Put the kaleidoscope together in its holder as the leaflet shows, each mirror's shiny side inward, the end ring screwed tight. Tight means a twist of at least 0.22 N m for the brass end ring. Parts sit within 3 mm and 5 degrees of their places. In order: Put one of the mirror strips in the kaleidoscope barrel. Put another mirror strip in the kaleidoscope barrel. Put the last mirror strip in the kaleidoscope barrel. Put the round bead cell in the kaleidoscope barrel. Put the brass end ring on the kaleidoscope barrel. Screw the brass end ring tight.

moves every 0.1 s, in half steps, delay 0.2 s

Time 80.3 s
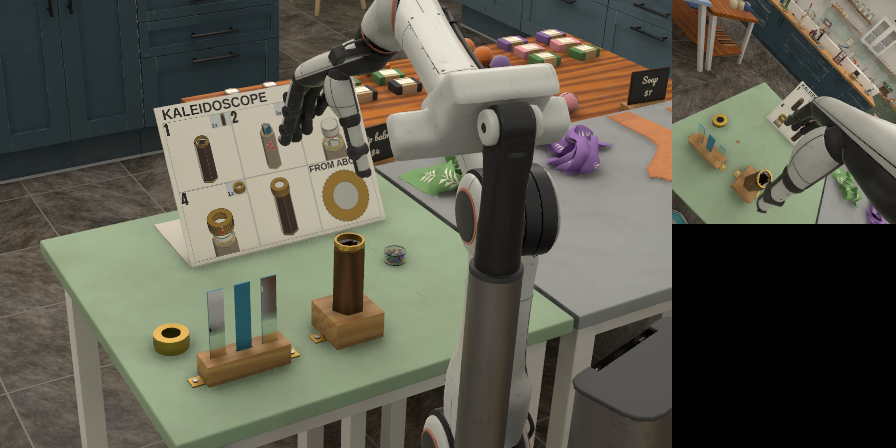C527 R499669644502600499430502572136t521485675i530648677m506649678r482650673l460647646e552635528

hold
Ri499500500m500498500
Ri497500500m500473498r500485502l500497502
Ri494500500m501437479r501441491l502469509
Ri493500499m502424446r502417458l509424494
Rm503447440r503432425l510415454
Rm502479459r502471436l506448436
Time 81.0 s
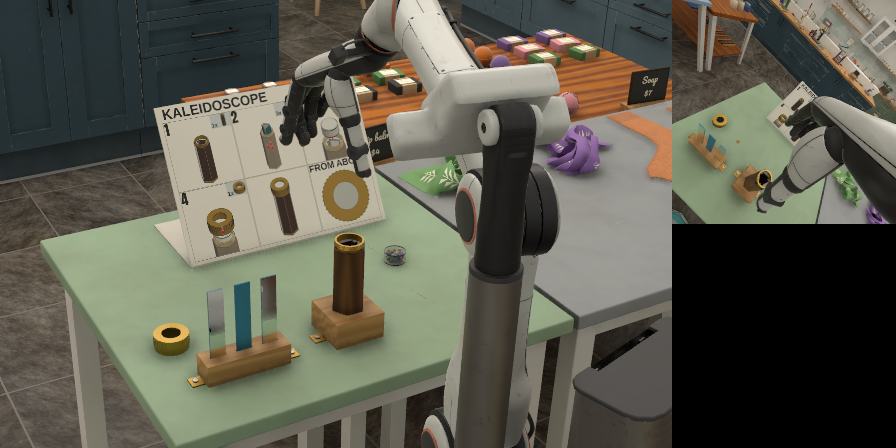C527 R499669644502600499430502572126t521485675i526648677m506615673r482624674l461637651e552635528

Rm501496485r501495468l501487452
R500500500m500499491l500501483
Ri500501500m500500493r501500497l501502492
R499500497t500506501i500497500
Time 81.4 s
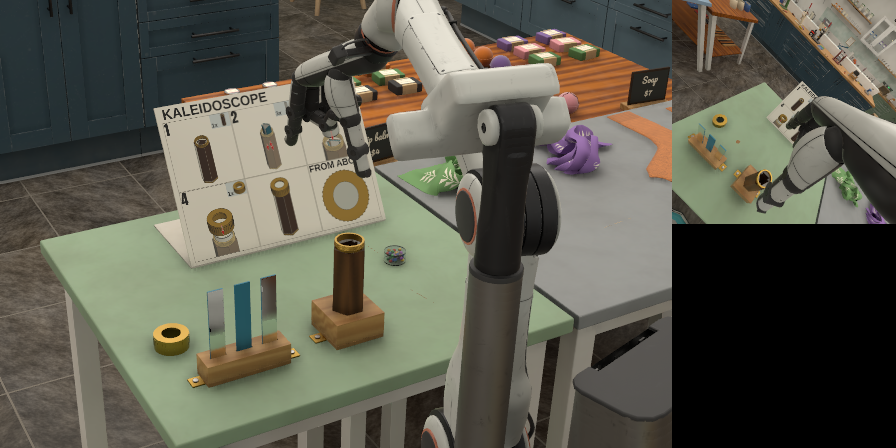C527 R499669644502600499431502572097t521484675i522643678m509562612r485557597l469554593e552635528

R497500495t500511501i500496500
R494502494500502500500t500514501i500492500
R489504494500504500500t500513500i500488500
R484506492500504500500t500512500i500488500
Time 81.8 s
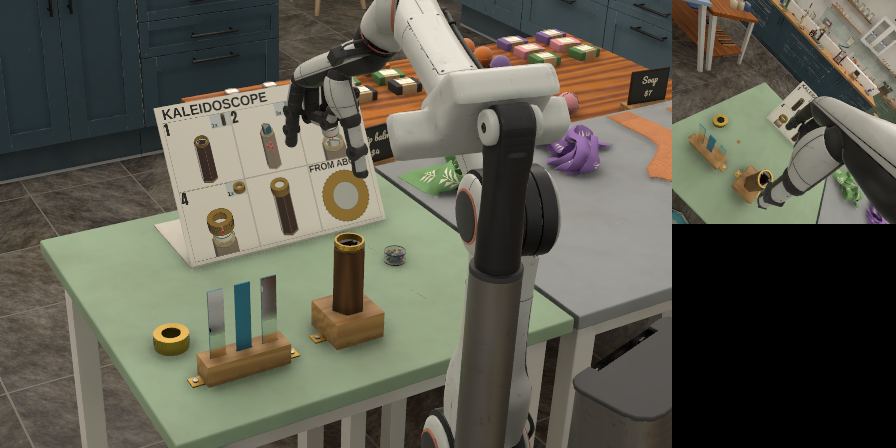C527 R499669643502600499431502572089t522491676i522640678m509562605r486557594l470556585e552635528

R482508490500504500500t500513500i500489500
R481510487500504500500t500513500i500488500
R480512489502504501500t500512500i500488500
R482512490502504501500t500510500i500489500
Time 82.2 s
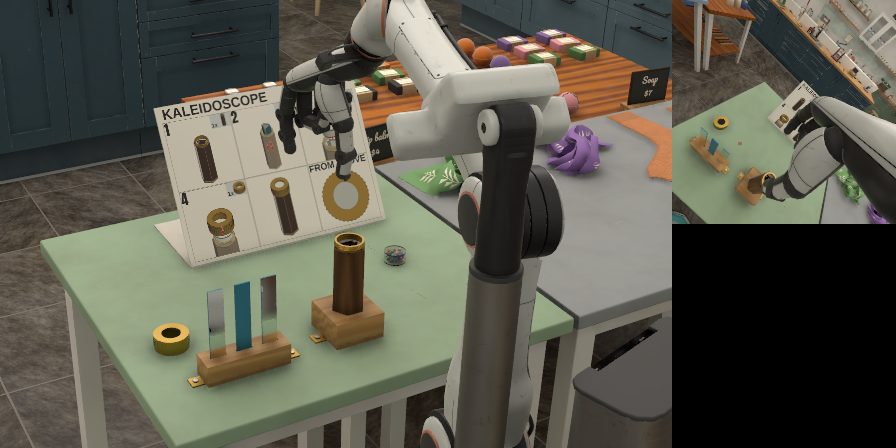C527 R495671642502600498433503574065t522508677i522625678m509562605r486557594l470556585e553636526

R485512489500506500500t500510500i500488500
R483512488t500509500i500488500
R482512492500504500500t500509500i500488500
R482514492500506500500t500509500i500495500
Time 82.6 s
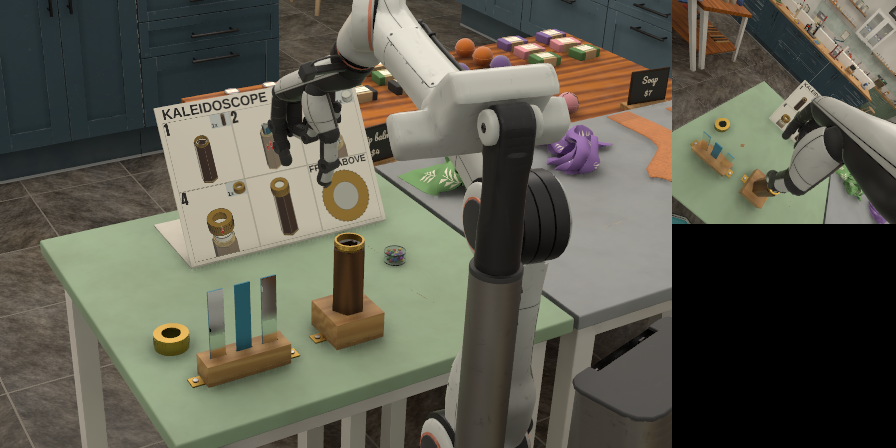C527 R491674639503600499436503576043t522522677i522610678m509562605r486557594l470556585e554636524

R482512490t500508500i499495500
R482512490499504502500t500508499i500489498m500500499r500500498l500500498
R482514490499506502500t499500500i500497500m500500501r499500500l500499500
R482514490502504501500t500505499i500494499m500500501l501500500
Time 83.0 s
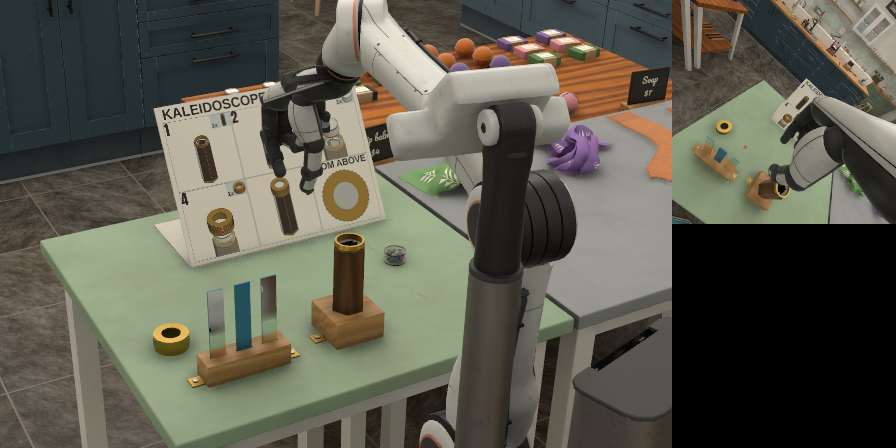C527 R487677637503600499438503579026t522533677i522600678m509562605r486557594l470556585e555636524

R482514490502504501500t500499501i499504501r500500501l500500501
R484516492500504500500
R484516492500504500500
R485518493500506500500i500501500
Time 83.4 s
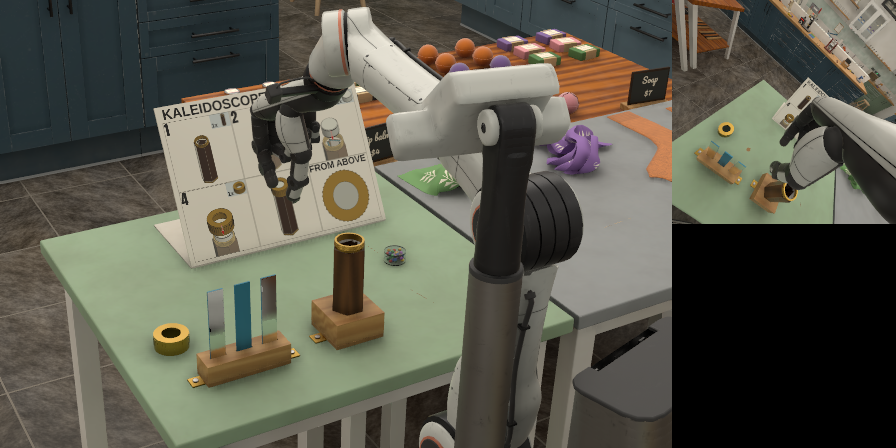C527 R483680635502600499441502581019t521538676i522594678m509562605r486557593l470555585e557636523

R488518492
R488518492499504502500
R490520492500506500500
R490522492500504500500
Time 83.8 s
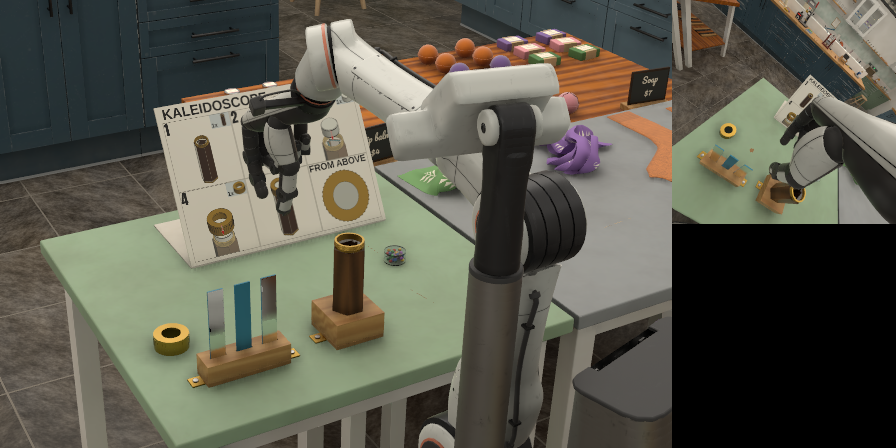C527 R479684634502600499444503583023t521535677i522597678m509562606r486557594l469555585e557636523

R490522492500504500500
R493524496500504500500
R495522496502504501500
R497522497500504500500
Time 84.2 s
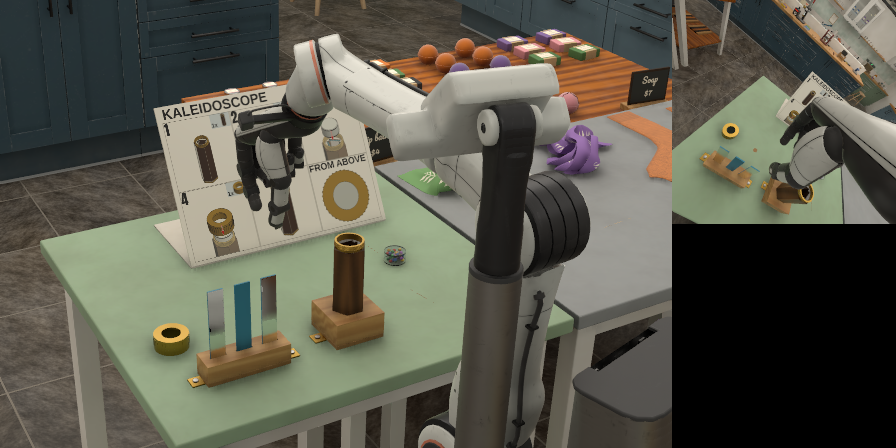C527 R477689632502600498447503585023t521535677i522597678m509562606r486557594l469555585e558636523

R498518499500504500500
R500516500
R500510500499502502500
R500504500
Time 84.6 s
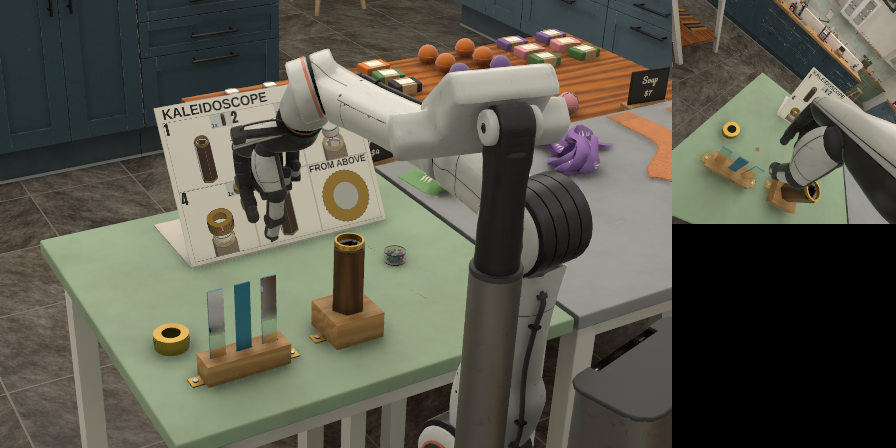C527 R476694632503600498450503587023t521535677i522597678m509562606r486557594l469555585e559636523

hold
hold
hold
hold
